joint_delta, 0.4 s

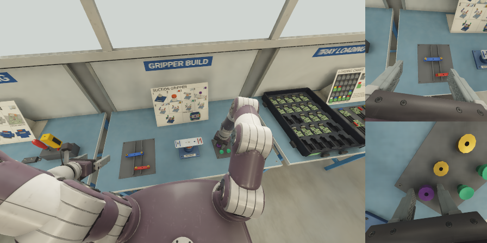R joints 22 54 37 75 1 14 -161, 421 -332 28, 1 0 -100, -67 -74 0, 46. L joints 60 -1 30 138 94 39 20, 308 336 308, 66 -12 -75, -20 -98 -1, 94. Torso joints 905. Base. Camera 16 -11 893, 60 -9 -80, -15 -99 0

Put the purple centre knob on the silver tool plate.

R497500500500478498524460 B500500500
